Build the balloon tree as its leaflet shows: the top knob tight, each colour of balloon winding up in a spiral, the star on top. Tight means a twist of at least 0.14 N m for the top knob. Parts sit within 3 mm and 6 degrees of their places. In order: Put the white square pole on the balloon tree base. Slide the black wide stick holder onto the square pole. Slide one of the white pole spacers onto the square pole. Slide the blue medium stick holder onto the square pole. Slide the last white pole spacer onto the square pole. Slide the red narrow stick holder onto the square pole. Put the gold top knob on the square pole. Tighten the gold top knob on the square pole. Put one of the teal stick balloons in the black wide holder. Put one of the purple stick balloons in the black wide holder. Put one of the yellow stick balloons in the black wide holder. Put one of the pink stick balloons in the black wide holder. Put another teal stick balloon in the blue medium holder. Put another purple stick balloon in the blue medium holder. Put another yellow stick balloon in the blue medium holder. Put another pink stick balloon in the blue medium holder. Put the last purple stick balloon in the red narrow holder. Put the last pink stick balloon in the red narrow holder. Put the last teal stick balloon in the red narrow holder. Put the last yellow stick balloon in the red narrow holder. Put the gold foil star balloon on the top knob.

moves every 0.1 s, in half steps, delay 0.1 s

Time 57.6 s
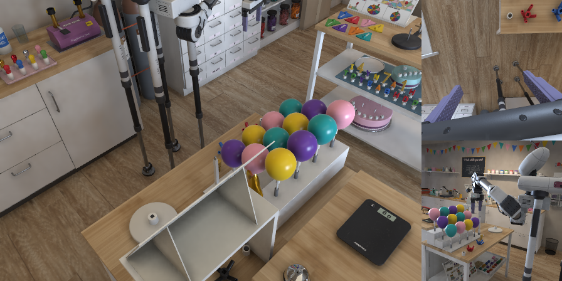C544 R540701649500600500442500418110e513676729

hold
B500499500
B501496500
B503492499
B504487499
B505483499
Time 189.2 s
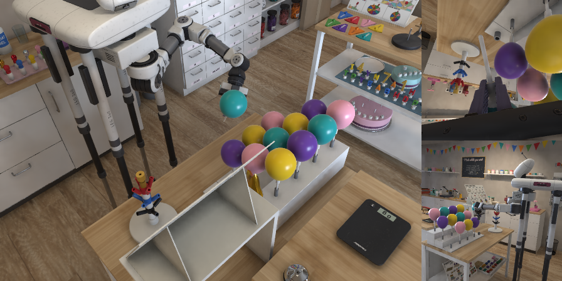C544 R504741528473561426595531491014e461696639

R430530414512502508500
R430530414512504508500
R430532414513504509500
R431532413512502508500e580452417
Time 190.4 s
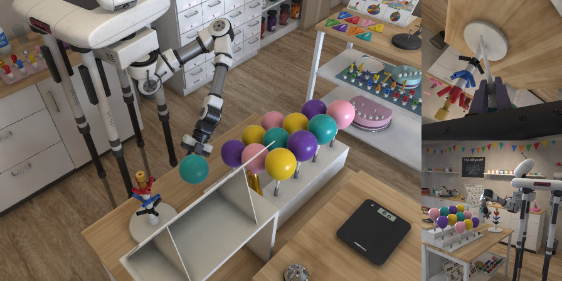C544 R463759472456570444586551498014e505676583

R470516391509488508500
R474514388507488507500
R478514386507486507500
R480514387509486508500
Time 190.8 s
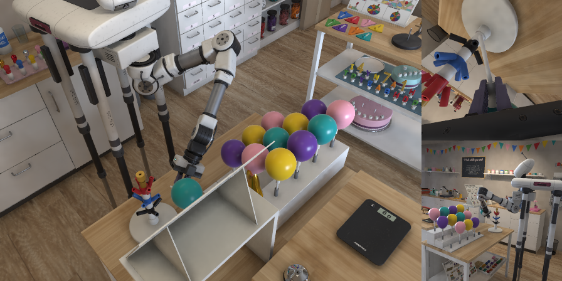C544 R456763450455571446582557507014e508674554

R480514390509486508500
R483520404506488506500
R488524422504490505500
R495516453
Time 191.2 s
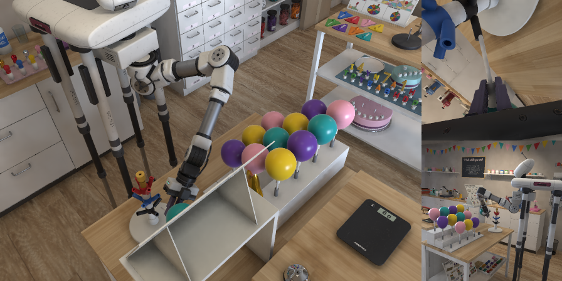C544 R452766427456572446577561518014e504676531

R500506483
hold
hold
hold
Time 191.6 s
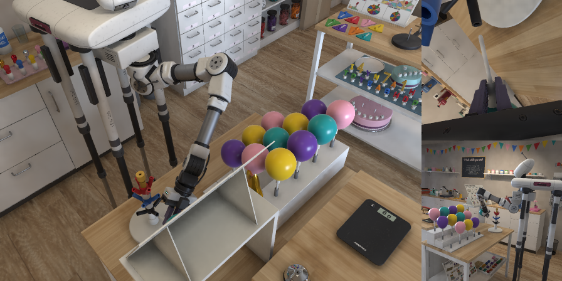C544 R451769422456572445576562520014e503678525

R501500498
R498500503
R493502510502500501500
R493506514
R491508513
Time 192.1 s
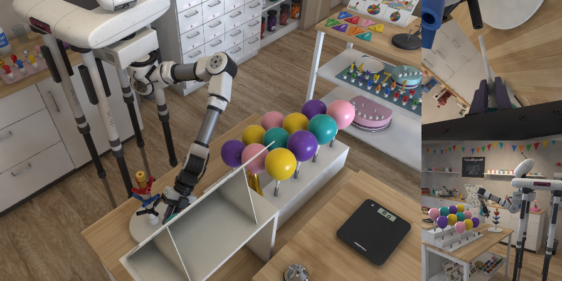C544 R450769423456572446576562521014e503678526

R491510513500502500500
R489510512
R491508510
hold
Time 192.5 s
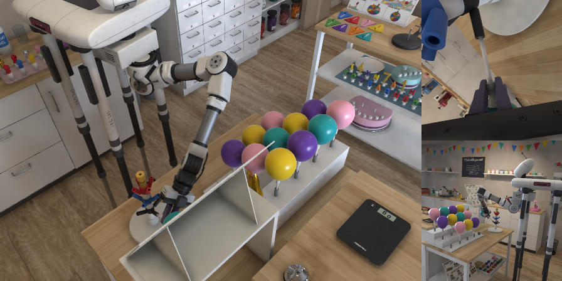C544 R448771425456572446576562520014e503678526

hold
hold
R492508509502500501500
R485516519
R482520524503500502500
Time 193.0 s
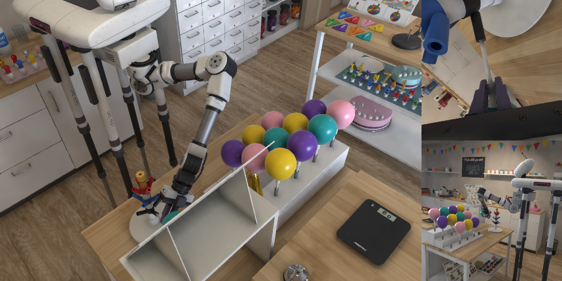C544 R447772426456572447576562520014e503677526

R482518519
R489512512
hold
R499502502
